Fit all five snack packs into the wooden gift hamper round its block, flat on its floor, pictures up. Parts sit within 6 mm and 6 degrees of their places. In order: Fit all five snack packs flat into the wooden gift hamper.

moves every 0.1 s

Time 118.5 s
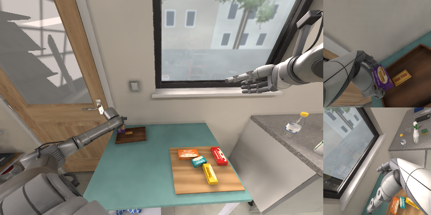C531 R576533347447544573585534541104t509490633i525612635m507613635r489613631e641546258 L420654419496600499516500401068t512491634i525407636m506407635r489453560e389603313

L494509501t500483499
L499505500t500483499
Lt500483499
Lt500483499
Lt500483499
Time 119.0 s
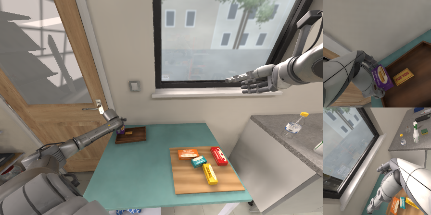C531 R576533347447544573585534541104t509490633i525612635m507613635r489613631e641546258 L419656420496600499516500401068t512491634i525407636m506407635r489453560e389604313

Lt500483499
Lt500483499
L501498498t500483499
L502498497t500483499
Lt500483499
Lt500483499
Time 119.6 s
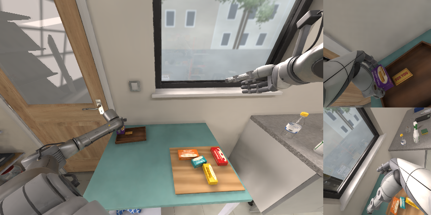C531 R576533347447544573585534541104t509490633i525612635m507613635r489613631e641546258 L420656419496600500516500401068t512491634i525407636m506407635r489453560e389605313

L500498499t500483499
Lt500483499
L500499499t500483499
L500501498t500483499
L501503497t500483499
L502505497t500483499m501509500
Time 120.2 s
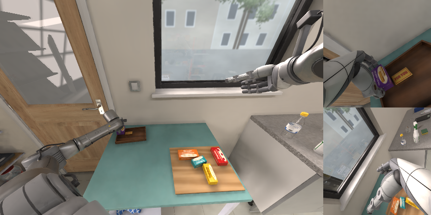C531 R576533347447544573585534541104t509490633i525612635m507613635r489613631e641546258 L420658419496600500516500401068t512491634i525407636m506407635r489453560e389605313

L503504498t500483499
L504502499t500483498m500509499
L503501499500500499500t500483499
L501503499500500497500t500483499
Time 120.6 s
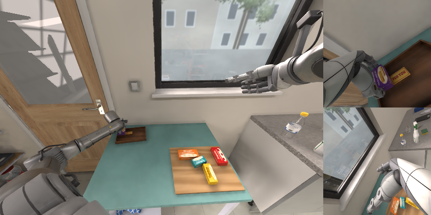C531 R576533347447544573585534541104t509490633i525612635m507613635r489613631e641546258 L421659419497600499516500401068t512491634i525407636m507407636r489453560e390606313

L498506500501500496500t499484499i499507500m500508499
L496508501t499484499m500507499
L496507501t500492500i500503500m500504500
L499505500500500499500t500499500i501500500m500501500
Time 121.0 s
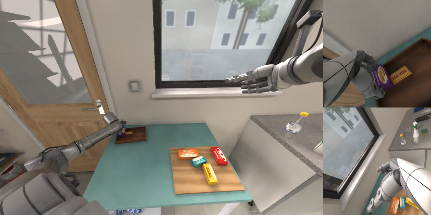C531 R576533347447544573585534541104t509490633i525612635m507613635r489613631e641546258 L420663420500600500516500401069t512492634i526407636m507407636r489453560e391608312

L501503499t500501500i500499500m500499500
hold
L500499499t500500501i500499500m500499500
Lt500501500i500499500m500498500
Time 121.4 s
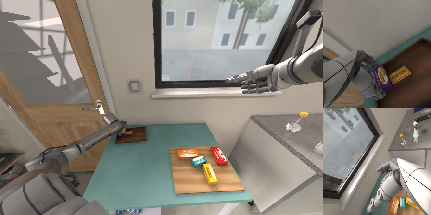C531 R576533347447544573585534541104t509490633i525612635m507613635r489613631e641546258 L420664420501600500516500401072t511494634i526406636m507406636r489453560e391609312

Lt500502500i500497500m500496500
Li500498500
Lt500502500i500498500m500496500
L500497498t500503500i500497500m500497500r500502504
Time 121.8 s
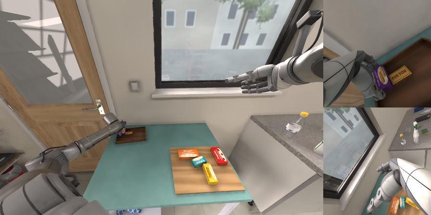C531 R576533347447544573585534541104t509490633i525612635m507613635r489613631e641546258 L420664420501600500516500401077t511496634i526403636m507402636r489453560e391609312

L500494498r500501505
L500487499r500501506
L502480498501500500500t500499500i500501500m500502500r500502508
L512474493503500500500t500497500i500501500m500502500r500502506
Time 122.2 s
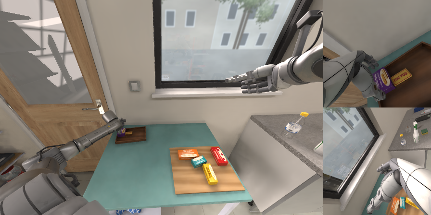C531 R576533347447544573585534541104t509490633i525612635m507613635r489613631e641546258 L421658420501600501516501401080t511498634i526401636m507401636r489456569e390607312

L524472487506500500500t500491500i500503500m500504499r500501502
L534478483510500499500t500501500i500499500m500500499r500500501
L540487480513501498500t500501500i500500499m500499500e504521484
L544495477515501498500m500499501e510529480
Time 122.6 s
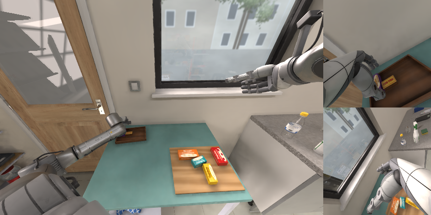C531 R576533347447544573585534541104t509490633i525612635m507613635r489613631e641546258 L436650413502598518515517403078t511496634i526402635m507402635r489456571e389611307

L548499476516501498500e518536479
L550500476515501498500e524538482
L552501476512502499500i500500501e527535486
L551501476509502499500e529531490
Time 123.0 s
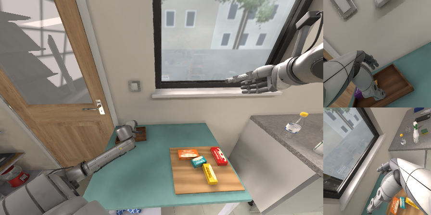C531 R576534347447544573585534541104t509490633i525612635m507613635r489613631e641546258 L457650404504593537514536408077t511495634i526402635m507402636r489456571e397626299

L550501476507501499500e529527494
L551501476505501500500e531523499
L552499477e533520504
L552499478499502500500e536517508
